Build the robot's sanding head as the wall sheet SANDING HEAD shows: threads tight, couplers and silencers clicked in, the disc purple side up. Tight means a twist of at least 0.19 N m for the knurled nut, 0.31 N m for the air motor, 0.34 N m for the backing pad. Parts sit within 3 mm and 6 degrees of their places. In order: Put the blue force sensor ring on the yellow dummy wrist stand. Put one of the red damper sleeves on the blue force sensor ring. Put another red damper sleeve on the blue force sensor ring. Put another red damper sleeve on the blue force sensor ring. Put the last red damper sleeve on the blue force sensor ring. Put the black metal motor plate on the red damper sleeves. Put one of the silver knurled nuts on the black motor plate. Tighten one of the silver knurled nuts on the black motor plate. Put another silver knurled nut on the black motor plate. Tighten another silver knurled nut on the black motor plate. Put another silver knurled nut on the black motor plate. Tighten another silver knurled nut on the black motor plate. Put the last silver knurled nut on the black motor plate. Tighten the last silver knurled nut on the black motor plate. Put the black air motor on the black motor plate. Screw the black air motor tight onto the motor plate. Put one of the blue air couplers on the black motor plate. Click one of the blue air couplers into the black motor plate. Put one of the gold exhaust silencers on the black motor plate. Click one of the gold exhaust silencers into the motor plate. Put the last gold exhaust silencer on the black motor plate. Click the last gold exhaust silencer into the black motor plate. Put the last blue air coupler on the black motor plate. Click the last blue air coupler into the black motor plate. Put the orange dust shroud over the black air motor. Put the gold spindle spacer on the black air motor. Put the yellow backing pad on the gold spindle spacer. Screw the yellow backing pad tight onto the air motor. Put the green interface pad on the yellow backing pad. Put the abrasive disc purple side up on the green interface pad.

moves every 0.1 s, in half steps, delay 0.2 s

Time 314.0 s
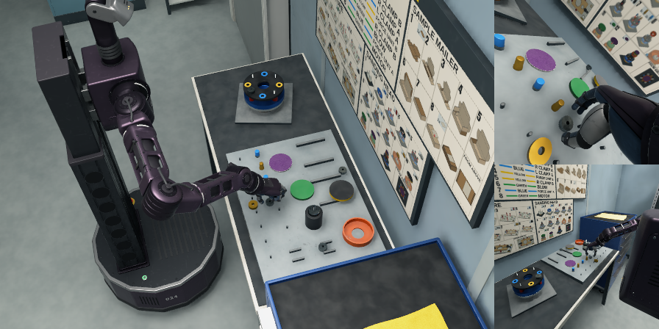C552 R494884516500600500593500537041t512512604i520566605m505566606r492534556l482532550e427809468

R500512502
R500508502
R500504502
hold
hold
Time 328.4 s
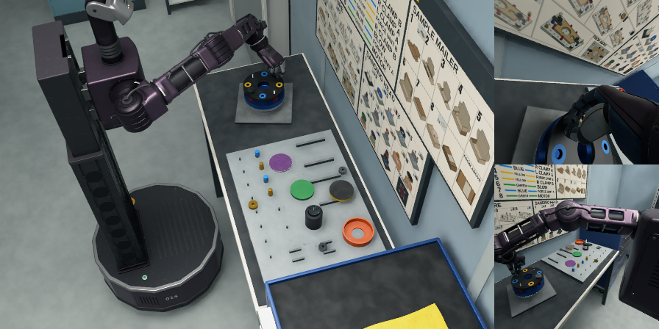C552 R503866638500600500580500441018t512521604i520552605m506552606r492536547l482535543e458799593

hold
Rt501508498i499497499m500497499
Rt499500500i501500500m501500500
Rt500498500i500502500m501503500
Rt500496500i500504500m500505500
Rt500493500i499510500m500512500r500500501l500500501
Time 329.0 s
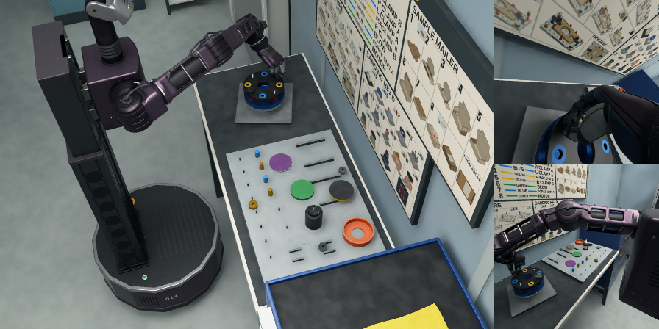C552 R503866638500600500581500441020t513519605i521553605m505552605r492536547l482535543e458799593

Rm500509500r500500503l500499504
Rt500499500r500499504
Rt500502500r500498506l500499502
R498500500500490500500l501498503
R498500500500474500500r500499503l501499503e522490474
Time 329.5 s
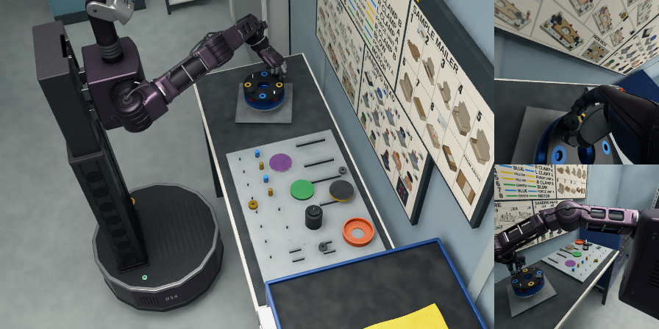C552 R503866638500600500581500441036t513514605i520563605m506563605r492535551l482534546e458799593

R498500500500452500500e538488451
R498500500500430502500r500500501e552494428
R498498502502416502500l500500501e557506414
R498496502502412500500e556522408
R498498502502412500500e543518415
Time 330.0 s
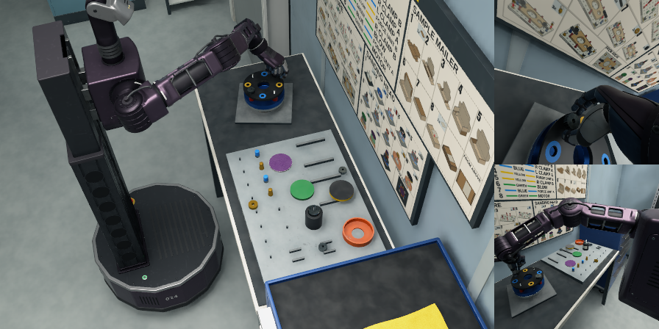C552 R503867638499600499597501476035t513515605i520563605m506563605r492534555l483533549e468797580

R498498502502412500500e532508426
R496500502500412500500
R498498502500410500500
R498500500502412500500
R498500500502414500500
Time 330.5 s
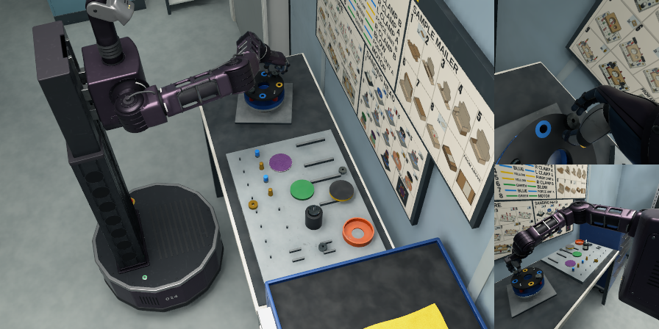C552 R503866639500600499586501551035t513515605i520563605m506563605r492534555l482532550e476800562

R498500502502422500500
R498500502502438500500
R498500502500458500500
R498500500500478500500
hold
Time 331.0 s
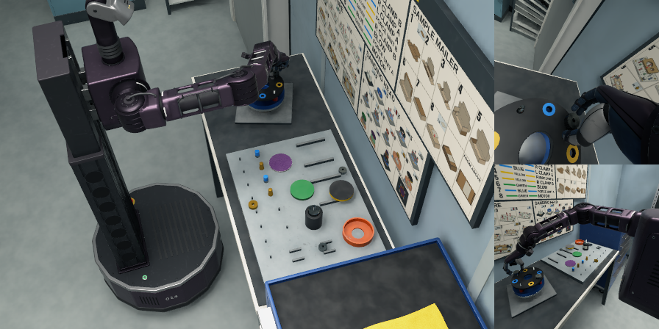C552 R503866639500600500537500593035t513515605i520563605m506563605r492534555l482532550e477804556

hold
hold
Rt500506500i500495500m500495500
hold
R498498502t500506500i500495500m500495500
Rt500505500i500495500m500495500
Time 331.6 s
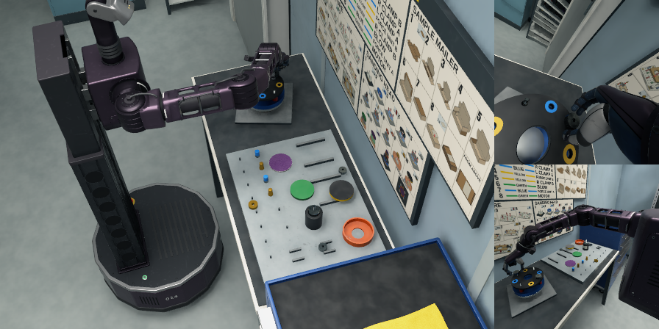C552 R503866639500600500531500595030t513518605i520560605m506560605r492534555l482532550e477804555

Rt500505500i500495500m500495500
Rt500500499i500495500m500495500
Rt500504499i500498499m500498499
Rt501512497i499496498m499496498r500500499l500501499
Rt502519495i499493498m499494497r500500497l500500498
Rt502521494i499492498m499492497
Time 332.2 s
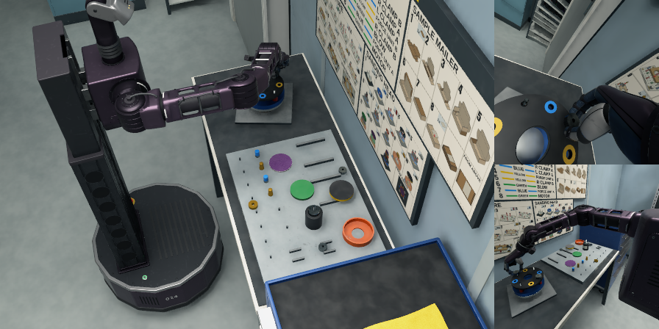C552 R503866639500600500531500595020t513521605i520554605m506554605r492534555l482532550e477804556

R498500502500508500500r500500498l501500498
R500500502500522500500t501519494i499491497m500492497r500500498l501501498
R500500502500540500500r500500498
R500500502498558500500r500500498l500500498
R500500502498570500500
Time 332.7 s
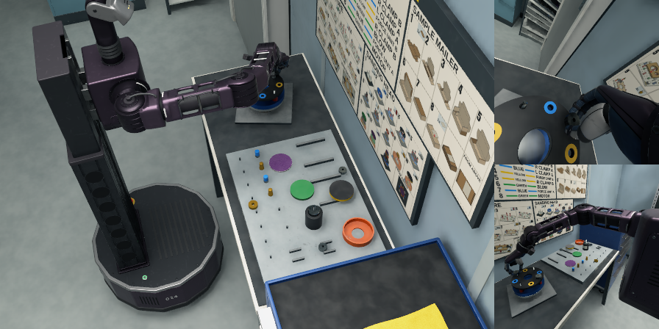C552 R503866639499600500545500589017t512524605i520554605m505553605r492534551l483533546e477802556

R500500502500576500500t503519494m500493497r500500498l500500498
R500500500500578498500
R500500500500578498500
R500500500500576500500r499501498l500501499
R500500500500576500500e484524549
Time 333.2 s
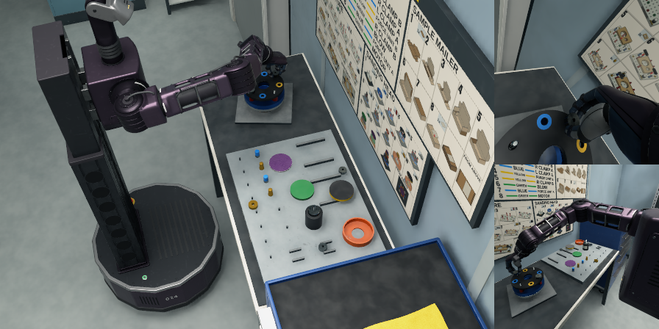C552 R503866639500600500590500545017t512524605i521554605m505553605r492534549l483533544e475798565

R500500500498578500500e482544547
R500500498498578500500e477536554
R500502498498576500500
R500502496498578500500
R500500496498570500500
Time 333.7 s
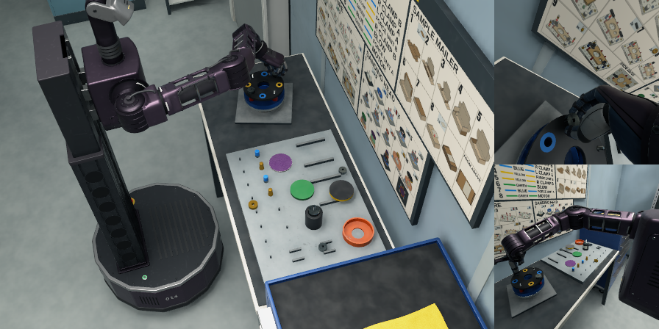C552 R503866639499600500598501480017t512523605i521553605m505553605r491535547l482534543e469803579

R500500496500558500500
R500498496500538500500
R500498496500518500500
hold
hold
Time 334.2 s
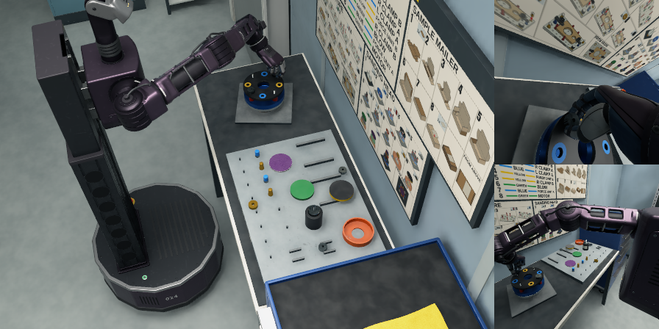C552 R502866639500600501581501441017t512523605i521553605m505553604r491535547l482534543e459799593

Rt502516495i498493498m500495498r500501500l500501500e495496508
Rt501506498i499497499m500498499
Rt500499500i500501500m500501500r500499500l500499500
Rt500498500i500503500m500503500r500499500l500499500
Rt500496500i500505500m500505500
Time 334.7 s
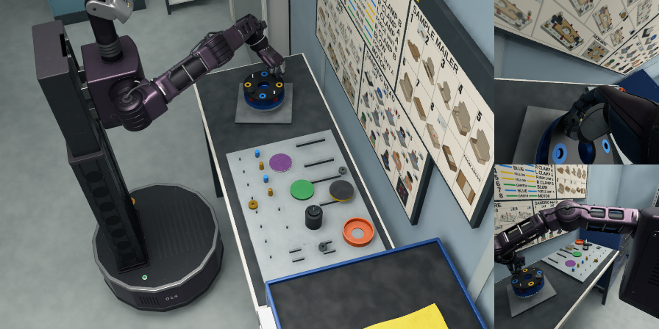C552 R503866638500600500581500441020t512521605i520554605m505553604r491535547l482535543e459799593

Rt500494499i500508500m500508500r500500502l500500501
R498500500r500499505l501499504
Rt500498500m500504501l500500504
R498500500500498500500t500501500l500500502
R498500500500484500500r500500502l500500501
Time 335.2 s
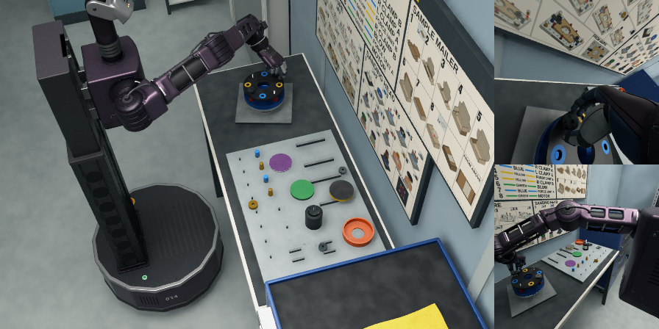C552 R503866638500600500581501441035t512514604i520562605m505562605r492534552l482533546e459799593

R498498500500466500500l500500501e527486468
R498498500500444500500r500500502e543488443
R498500500500424500500l500500501e555500422
R498500502500414500500r500500502l501499502e556516410
R498498502502412500500e550522410
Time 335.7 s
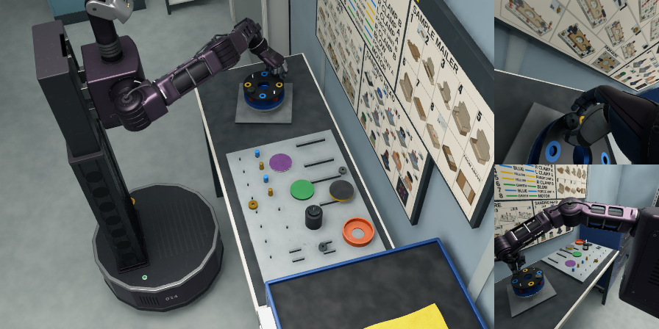C552 R503867638500600500597500474034t512516604i520563605m505562605r492533554l482534548e466797583

R500498502502412500500e539514419
R498498502500410500500
R498498502500410500500
R496502500500412500500
R498502500502412502500
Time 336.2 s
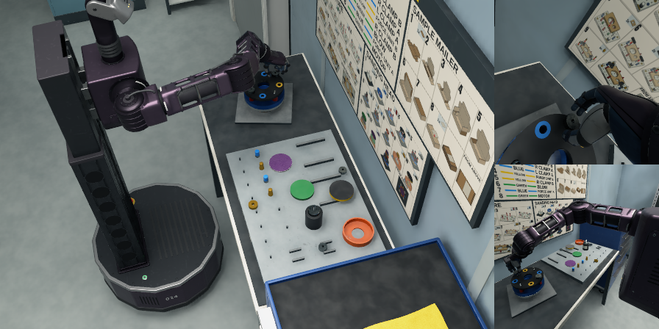C552 R503866639500600499587500550034t512516604i520563605m505562605r492533556l482533550e475799564

R498502502502416502500
R500500502502428500500
R500498502502444500500
R498498502500466500500
R498500500500486500500
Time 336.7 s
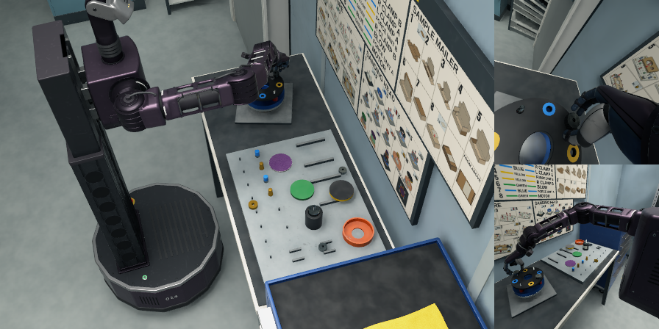C552 R503866639500600500537500593034t512516604i520563605m505562605r492533556l482533550e477803556

hold
hold
Rt500503500i499497500m500496500
Rt500505500i499496500m500495500
Rm500495500
Rt500504500i500496500m500495500
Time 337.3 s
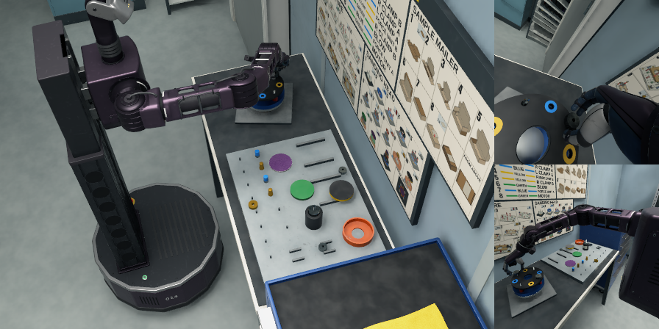C552 R503866639500600500532500595031t513517604i520561605m505560605r492533556l482533550e477804556

Rt500504500i500496500m500495500
Rt500504500m500495500
Rt500499500i500496500m500499499
R498498502500512500500t500503499i500499500m500498499
R498500502500528500500t501510497i500497499m500495498r500501498l500500499
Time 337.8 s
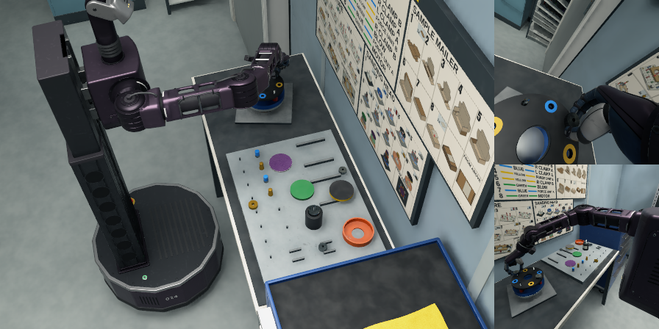C552 R503866639500600500532500595021t513522605i520556605m505554606r492533556l482533550e477804556

R498500500498548500500t502517495i499495498m500492497r500500497l500500498
R498500500498564500500
R498498502500574498500t502516496i499493498m500492497r500500498l501500498
R500498502502578498500t502516495m500491496r500500498l501501498
R500498502500578500500t503517495r500500498
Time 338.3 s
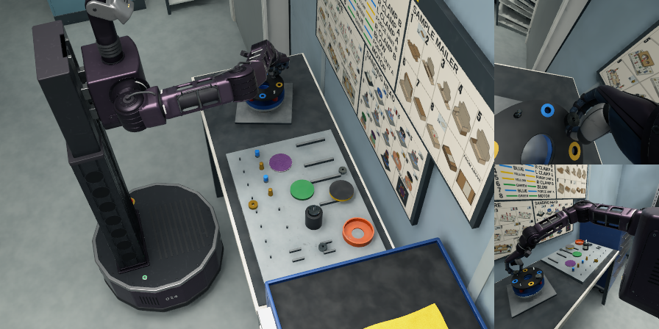C552 R503867639499600499558501581018t512524604i520555605m505553605r492534553l482533548e477799558

R500498502500576500500m499492497r500500498l500500498
R500498502500578500500r500500498l500500498e484514549
R500498500500578500500e484532547
R500498500500578500500r500501498l500501498e482546545
R498500500498578500500
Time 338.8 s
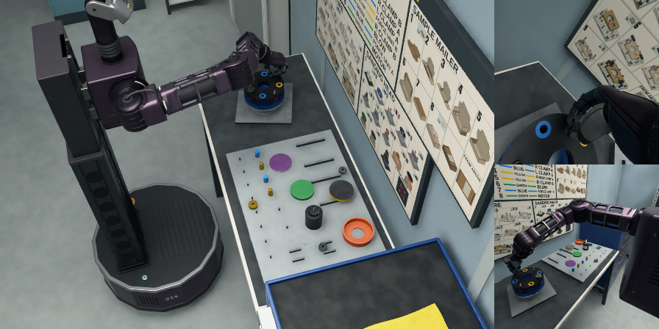C552 R503866639499600500596500527018t512523604i520554605m505552605r492534550l482533545e474798568

R498500498498578500500
R498500498498576500500e442458590
R500498498498566500500r500501499l500501500e441470581
R500498500500550500500e451490562
R500498500500530500500e467498537
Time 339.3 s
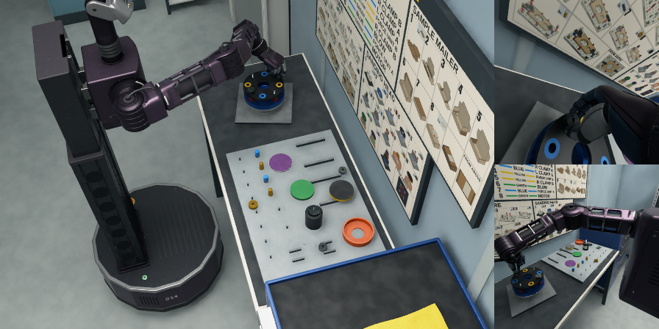C552 R502867638499600500592501462018t512523604i520554604m505552605r492534548l482534543e465800585

hold
hold
hold
R502498498500500500500t503511497i499496499m500496498
Rt500502500i500499500m500499500
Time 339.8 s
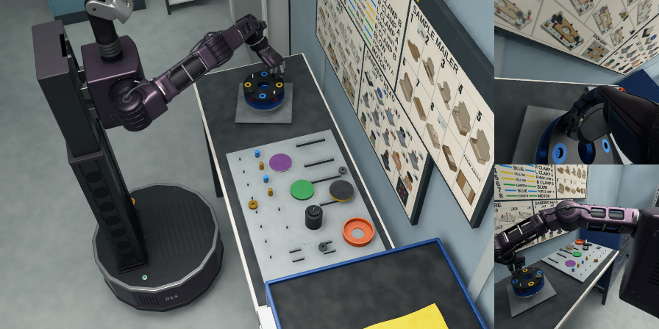C552 R502866638500600500581500441019t512522604i520554605m505552605r492535548l482535543e458799594

Rt500498500i500502500m500502500
Rt500497500i500504500m500504500
Rt501495500i500508501m500510500r500500501l500499501
Rt501495499i500505500r500500503l500499503
Rt501497500i500503500r500499503
Rt501499500i500501500r500499505l501498503
R496500500500494500500t501501500i500501500r500499504l501498503
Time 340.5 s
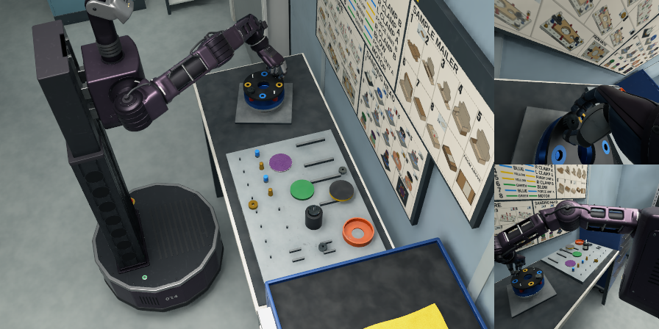C552 R503866638500600500581500441034t512515604i520561605m505562605r492535550l482534546e458799593

R498500500500478500500i500501500r500499504e518490477
R498500500500456500500t500501500r500500502e536488457
R498500500500434502500l500500501e550492432
R498498502500420500500e555504416
R498498502502412500500e556522408
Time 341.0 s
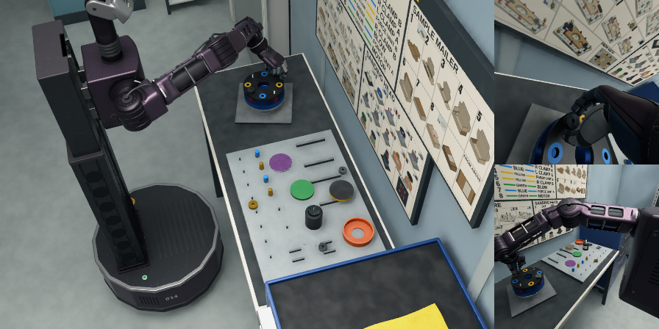C552 R503867638499600500594500466034t513516604i520562605m505563605r492534555l483532549e465797585

R498498502502410500500l500501501e547520412
R498498502502410500500e534508423
R498498502500412500500
R498502502500412500500
R498498502500412502500
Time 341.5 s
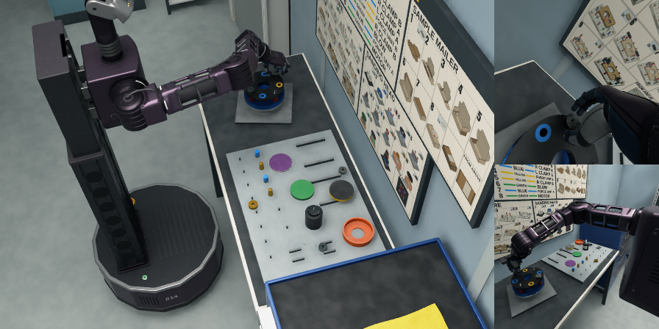C552 R503866639500600500594500535034t513516604i520562605m505563605r492534555l482533550e474799568

R496500500502412502500
R498500500502420500500
R500500500502436500500
R500500502502452500500
R498500502500476500500
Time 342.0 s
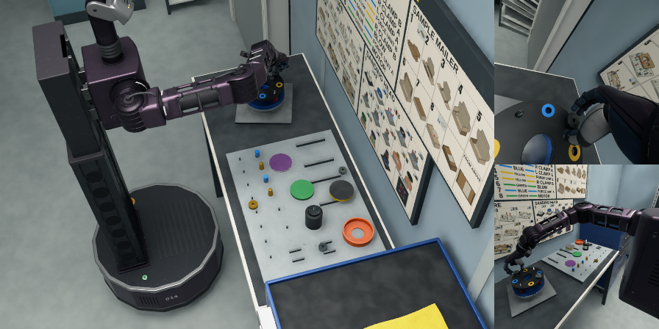C552 R503866639500600500542500591034t513516604i520562605m505563605r492534555l482533550e477802556

R498500500500492500500
hold
hold
Rt500502500i500499500m501498500
Rt500505500i500496500m501495500
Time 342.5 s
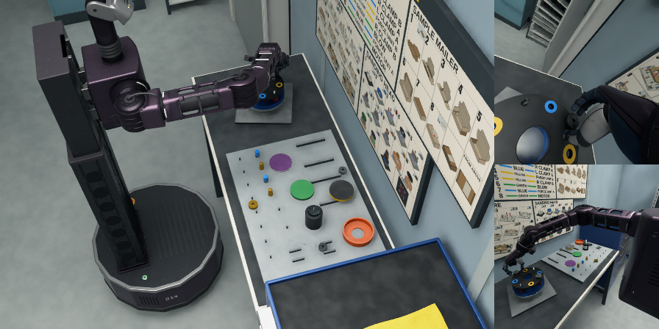C552 R503866639500600500532500595034t513516604i520562605m505563605r492534555l482533550e477804555

Rm500495500
Rt500504500i500496500m500495500
Rt500504500i500496500m500495500
Rt500504500i500496500m500495500
Rt500499500i500496500m500495500
Rt500501500i500501500m500499500
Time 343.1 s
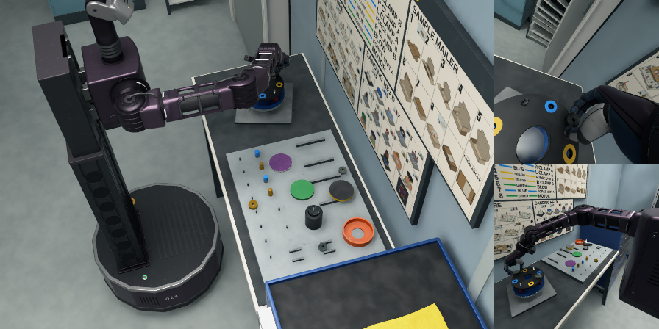C552 R503866639500600500532500595022t513521604i520557605m505556605r492534555l482533550e477804555

Rt501509498i500498499m500497498r500500499l500500499
Rt501516496i499495499m499494497r500500497l500500498
Rt502519494i499492498m499492496
R498498502500510500500r500500498l501500498
R498498502500526500500i499491498m500491497r500500498l501500498
R498498502498546500500r500500498
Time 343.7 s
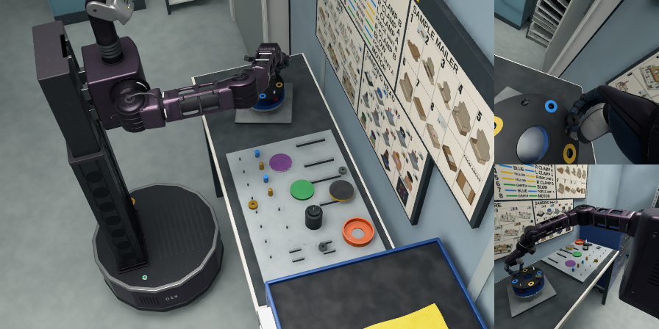C552 R503866639499600500534500594018t513524604i520555605m505553605r492534552l482533548e477804556

R498498502498562500500r500500498l500500498
R498498502500572500500r500500498l500500498
R500498502500578500500
R500500500500578498500r499501498l500500498
R498498500500578498500
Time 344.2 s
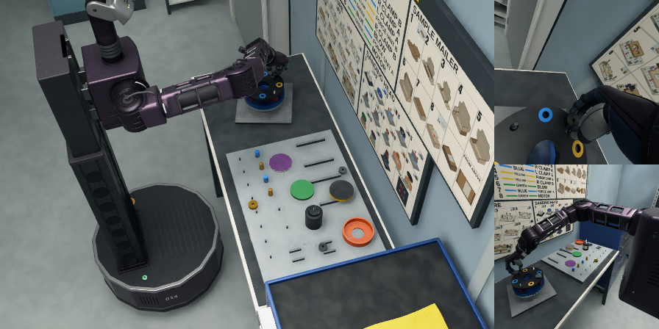C552 R503866639499600500577501564018t512523604i520554605m505553605r492534550l483533545e476798561

R498498500500576500500
R500500500500578500500e484532549
R500500500498578500500t503519494i499493497r500501499l500501500e482548547
R500500498498578500500
R498502498498578502500
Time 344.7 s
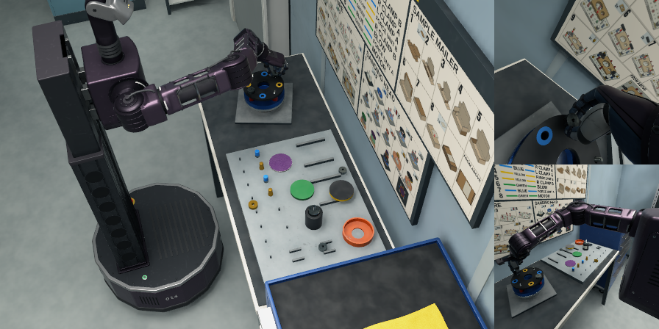C552 R503866639500600501600500502018t512522604i520553605m505552605r491535548l482533543e472803573

R498502498498576500500e445464588
R500500498500566500500e443466582
R500498498500552498500e449484564
R500498498500532500500e467498539
hold
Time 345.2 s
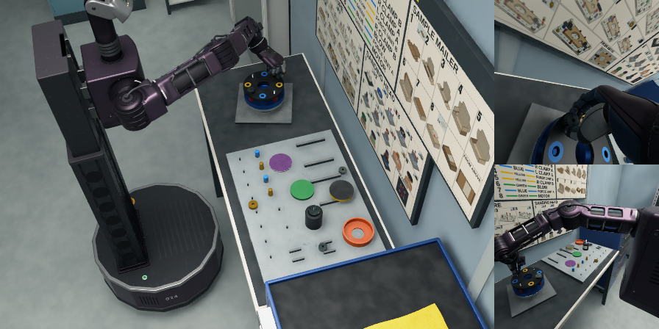C552 R502867638500600501584500446018t512522604i520553604m505552605r491535548l482534543e460798591

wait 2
Rt502513497i499496499m500496498l500501500
Rt500503500i500499500m500499500l500501500
Rt500499500i500502500m500501500l500499500
Rt500497500i500504500m500504500l500499500
Rt500495499i500507500m500509500r500500501l500499501
Rt501495499m500509500
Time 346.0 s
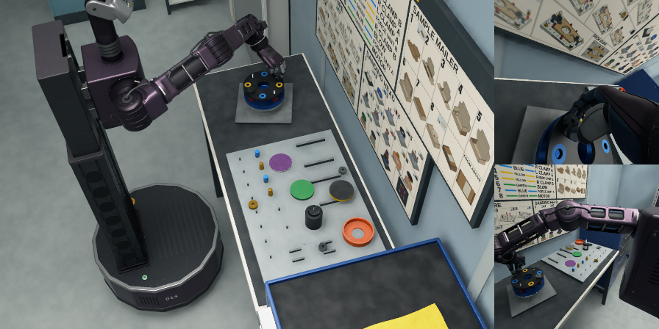C552 R503866638500600500581501441023t512519605i520555605m505554605r491535547l482534543e459799593

Ri500504501r500499505l501499504
Rt501499500r500500504
R498498500500496500500i500501500r500500502
R498498500500480500500r500500502l500500501e516490481
R498500500500458500500t500501500l500500501e534488459
